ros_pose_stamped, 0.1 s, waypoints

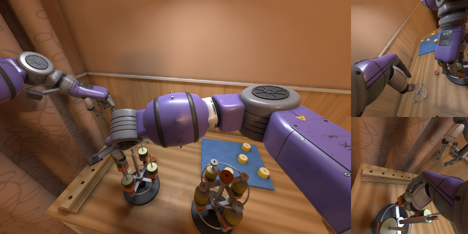R 397 191 155, 0 0 -100, 71 71 0, 29, tips 15 25 124, 24 69 125, 6 69 125, -10 43 56. L 524 261 261, 13 -10 -99, -36 92 -14, 10, tips 15 -29 124, 15 -65 125, 7 -43 74, -10 -40 66. Base. Camera 116 0 532, 82 0 -57, 0 -100 0
right_pose: {position: {x: 0.3972, y: 0.1912, z: 0.1550}, orientation: {x: -0.382, y: -0.924, z: 0.002, w: 0.001}}
right_gripper: {position: 0.0288}
right_thumb: {thumb_x: 0.0151, thumb_y: 0.0249, thumb_z: 0.1240}
right_index: {index_x: 0.0242, index_y: 0.0686, index_z: 0.1251}
right_middle: {middle_x: 0.0065, middle_y: 0.0689, middle_z: 0.1255}
right_ring: {ring_x: -0.0100, ring_y: 0.0429, ring_z: 0.0558}
left_pose: {position: {x: 0.5241, y: 0.2612, z: 0.2613}, orientation: {x: -0.188, y: 0.979, z: -0.061, w: 0.055}}
left_gripper: {position: 0.0096}
left_thumb: {thumb_x: 0.0150, thumb_y: -0.0294, thumb_z: 0.1243}
left_index: {index_x: 0.0152, index_y: -0.0647, index_z: 0.1255}
left_middle: {middle_x: 0.0065, middle_y: -0.0433, middle_z: 0.0740}
left_ring: {ring_x: -0.0098, ring_y: -0.0403, ring_z: 0.0661}
base: {forward: 0.0000, left: 0.0000, turn_left: 0.000}

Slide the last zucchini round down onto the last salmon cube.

right_pose: {position: {x: 0.3972, y: 0.1911, z: 0.1552}, orientation: {x: -0.386, y: -0.922, z: 0.002, w: 0.001}}
right_gripper: {position: 0.0148}
right_thumb: {thumb_x: 0.0151, thumb_y: 0.0254, thumb_z: 0.1241}
right_middle: {middle_x: 0.0064, middle_y: 0.0684, middle_z: 0.1255}
left_pose: {position: {x: 0.5236, y: 0.2607, z: 0.2612}, orientation: {x: -0.188, y: 0.979, z: -0.061, w: 0.054}}
left_gripper: {position: 0.0104}
left_thumb: {thumb_x: 0.0151, thumb_y: -0.0286, thumb_z: 0.1250}
left_index: {index_x: 0.0152, index_y: -0.0648, index_z: 0.1251}
left_middle: {middle_x: 0.0065, middle_y: -0.0434, middle_z: 0.0742}
left_ring: {ring_x: -0.0099, ring_y: -0.0403, ring_z: 0.0655}
base: {forward: 0.0000, left: 0.0004, turn_left: 0.001}
